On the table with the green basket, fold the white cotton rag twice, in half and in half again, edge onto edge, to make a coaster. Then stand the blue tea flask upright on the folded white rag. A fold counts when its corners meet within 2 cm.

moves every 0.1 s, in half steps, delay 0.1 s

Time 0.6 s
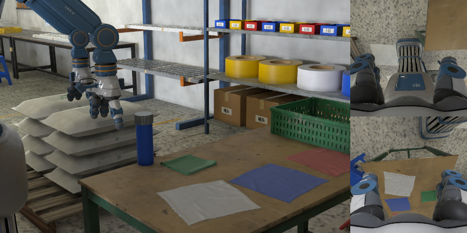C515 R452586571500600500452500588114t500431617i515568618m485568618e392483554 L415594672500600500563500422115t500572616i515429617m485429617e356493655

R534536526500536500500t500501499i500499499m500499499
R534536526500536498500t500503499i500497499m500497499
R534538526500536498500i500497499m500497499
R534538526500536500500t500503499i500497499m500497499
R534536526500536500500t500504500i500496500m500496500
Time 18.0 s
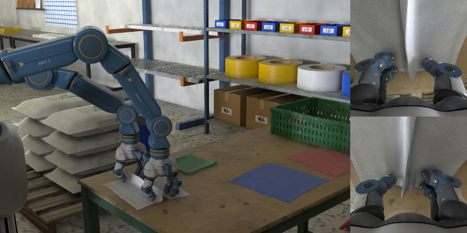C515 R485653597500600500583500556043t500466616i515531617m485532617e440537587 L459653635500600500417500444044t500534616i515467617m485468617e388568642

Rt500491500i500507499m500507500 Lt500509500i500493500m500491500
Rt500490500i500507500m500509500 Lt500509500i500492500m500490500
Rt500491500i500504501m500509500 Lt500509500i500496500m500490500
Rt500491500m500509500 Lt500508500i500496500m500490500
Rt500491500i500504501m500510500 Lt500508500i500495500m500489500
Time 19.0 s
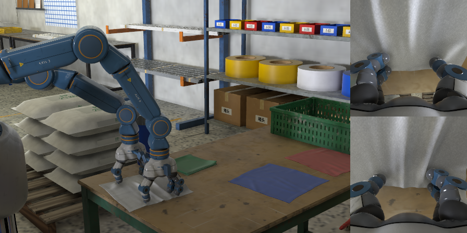C515 R485654597501600501583499556074t500448615i515541617m485548617e440537586 L459653635501600500417501444070t500549616i515457617m485455617e388568641

Lt500489499
Rt500507500i500497500m500495500 Lt500495500i500503500m500503500
Rt500498501i500506501m500503501 L500508500t500504501i500494501m500495501
Rt500491501i500513502m500509501 Lt500510502i500488502m500490502
Rt500490501i500513501m500510501 Lt500511501i500488501m500489501
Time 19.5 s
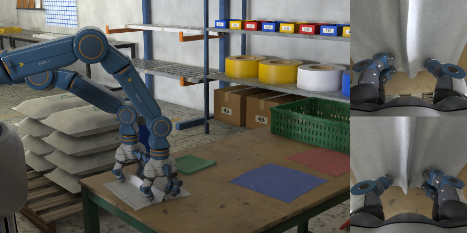C515 R484654597500600500583500556051t500462615i515534616m485537616e440537587 L459653635500600500417500444050t500537615i515466616m485464616e388568641

Rt500490501m500510501 Lt500510501i500488501m500490501
Rt500492500i500508500m500508500 Lt500508500i500490500m500491500
Rt500494500i500506500m500506500 Lt500506500i500492500m500493500
Rt500495500i500506500m500506500 Lt500505500i500493500m500493501
Rt500495500i500507500m500507500 Lt500507500i500492500m500491501
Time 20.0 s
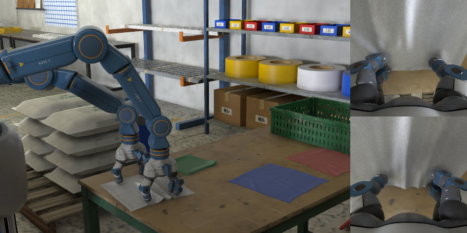C515 R485654597501600500583499556074t500450616i515546617m485547617e440537586 L459653635501600500417501444072t500548616i515453617m485454617e388568641

Lt500508500i500492500
hold
Rt500495500i500507500m500505500 Lt500507500i500498500m500491500
Lt500506499i500501500m499490499
Rt500495500i500507500m500505500 Lt500507499i501500500m499488499
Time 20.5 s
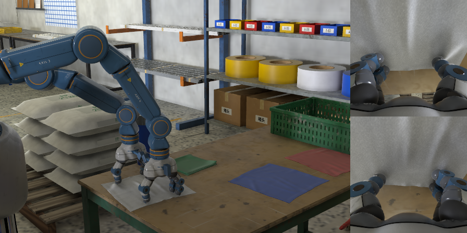C515 R484654597501600500583499556083t500447616i515551617m485553617e440537586 L459653635501600501417501444084t500554616i515446617m485450618e388568641

Rt500494500i500508500m500505500 Lt500508499i500499500m499487498
hold
Rm499503500 Lt500503499m500494499
Rt500501500i500499500m500499500 Lt500497501i500503501m500502501
Rt500508501i500493501m500493501 Lt500490502i500507501m500509502
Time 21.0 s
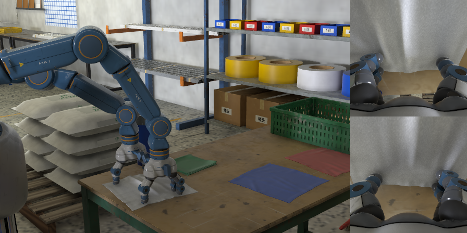C515 R484654597501600501583499556096t500440616i515559617m485559617e440537586 L459654635501600500417501444099t500562615i515445617m484437616e388568641

Rt500514501i500489501m500489501 Lt500485502i500510501m500514502
Rt500514501i500488501m500488501 Lt500485501i500511500m500514501
Li500509500
Rt500503500i500497500m500497500 Lt500496500i500502500m500504500
Rt500494500i500505500m500505500 Lt500505500i500493500m500497500
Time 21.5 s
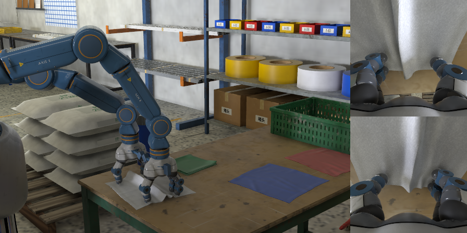C515 R485653597501600500583499556077t500450617i515550618m485550618e440537586 L459653635501600500417501444078t500551617i515453617m484448618e388568641

Rt500489499i500509499m500509499 Lt500510500i500488500m500493500
Rt500489499i500510499m500510499 Lt500511499i500487500m500492500
Rt500491498i500509499m500509499 Lt500509499i500489500m500493500
Rt500493498 Lt500506499i500492499m500495500
Rt500495499i500504500m500504500 Lt500504499i500494499m501497500
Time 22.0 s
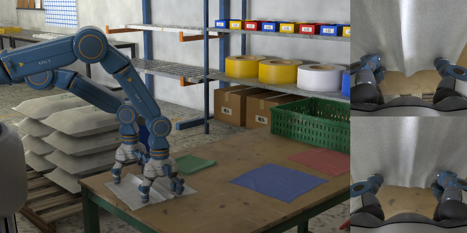C515 R485654597501600500583499556093t500442616i515557617m485557617e440537586 L459653635501600500417501444093t500559616i515443618m484443617e388568641

Rt500495500i500505500m500505500 Lt500506499i500494499m501495500
Rt500497501i500505500m500505500 Li500497500
Rt500497501i500505500m500505500 Lt500505500m500496500
Rt500496500i501506499m500505499 Lt500505500m500496500
Rt500495500i501506499m500505500 Lt500505500i500499501m500496500
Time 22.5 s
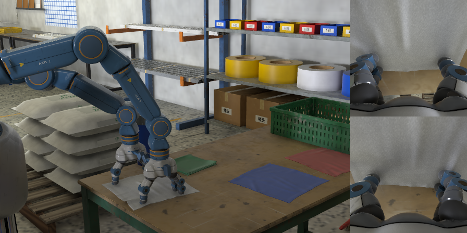C515 R485654597501600500583499556106t500436616i515564617m485564617e440537586 L459654635501600500417501444106t500565615i515437617m485436617e388568641

Rt500495499 Lt500506499i500497500m499495499
Rm500503500
Ri500499501 Lt500502500i500497500
Rt500502501i499496501m500498501
R498500500t500506502i499494502m500495502 L498504500t500499501m500498500
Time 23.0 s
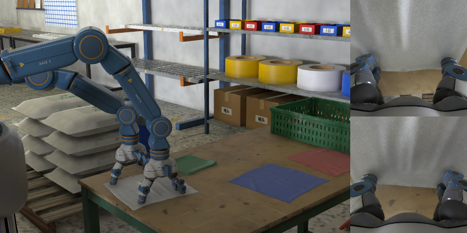C515 R484654597500600500583500556114t500431615i516569617m485569617e440537586 L459654635501600500417501444115t500571615i515434617m485433617e388568641

R498498500t500510503i499492502m500492502 L498500500t500497502i500502501m500502501
R500488500t500509503i500493502m500492502 L498490500t500493502i500505501m500506502
R500478498t500509502i500493502m500492502 L498480500t500489504i500508502m500510503
R500482498t500510502i500492502m500492502 L498482500t500486504i500511502m500512503
R498492500t500506501i500495501m500495501 L500490498t500492502i500507501m500507501
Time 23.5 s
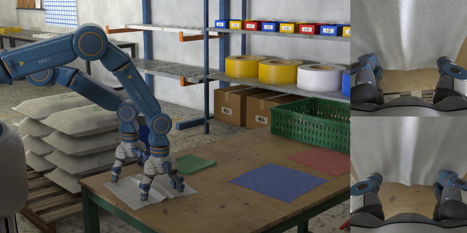C515 R485651597500600500583500556096t500441619i515560619m485560619e439535586 L459651635500600500417500444103t500563618i515439619m485438619e389565642

R498498500t500496497i500501498m500502498 L500496498t500503497i500499498m500499498
R500496500t500495496m500503497 Lt500503496i500498498m500498498
Rt500496497i500502498m500502498 L500496500t500504497i500499498m500499498
R498496500t500501499i500499499m500499499 Lt500500498i500502499m500502499
Rt500503499i500497499m500497499 L498496500t500497499i500503499m500503499
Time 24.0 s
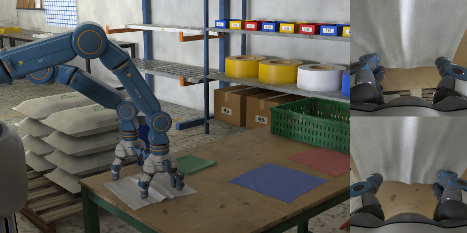C515 R484650597500600500583500556095t500441616i515558618m485559618e439534586 L459650635500600500417500444097t500561617i515442618m485441618e389564642

R500496500t500504500i500497500 L498496500i500504500m500504500
Rt500505500i500496500m500496500 L500496500t500496500i500505500m500505500
R500496500t500505500i500496500m500495500 L500496500t500495500i500505500m500505500
Rt500505500i500496500m500495500 Lt500495500i500505500m500505500
R500496500t500505500i500496500m500495500 L500496500t500493500i500505500m500505500
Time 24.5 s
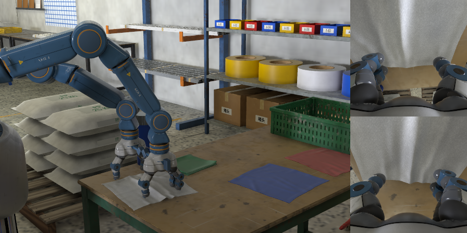C515 R484649597500600500583500556084t500447616i515553618m485554617e439533586 L459649635500600500417500444086t500556616i515448617m485447617e389562642

Rt500505500i500496500m500495500 Lt500495500i500505500m500505500
R500496498t500505500i500496500m500495500 L500496500t500495500i500505500m500505500
R500496498t500505500i500496500m500495500 Lt500495500i500505500m500505500
R498496500t500505500i500493500m500495500 L500496498t500495500i500505500m500505500
R498496500t500505500i500495500m500495500 L498496498t500495500i500505500m500505500
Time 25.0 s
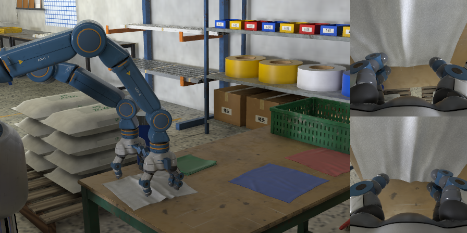C515 R484648597500600500583500556071t500454616i515548618m485547617e438533586 L459649635500600500417500444072t500549616i515455617m485454617e389562642

R500496500t500505500i500493500m500495500 L498496500t500495500i500505500m500505500
Rt500505500m500495500 Lt500495500i500505500m500505500
R500496500t500505500i500493500m500493500 L500498500t500495500i500505500m500505500
Rt500505500m500495500 L500496500t500495500i500505500m500505500
Rt500505500i500495500m500493500 Lt500495500i500505500m500505500
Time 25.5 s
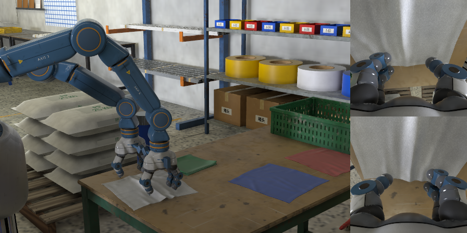C515 R484648597500600500583500556057t500460616i515540618m485540617e438532586 L459648635500600500417500444059t500542616i515461617m485460617e389561642

R498496500t500505500i500495500 L498496500t500495500i500505500m500505500
Rt500505500i500494500m500495500 L500496500t500495500i500505500m500505500
Ri500494500m500495500 Lt500495500i500505500m500505500
Rt500503499i500497499m500497499 Lt500498500i500501500m500501500
Rt500501500i500498500m500498500 Lt500494499i500504499m500504499
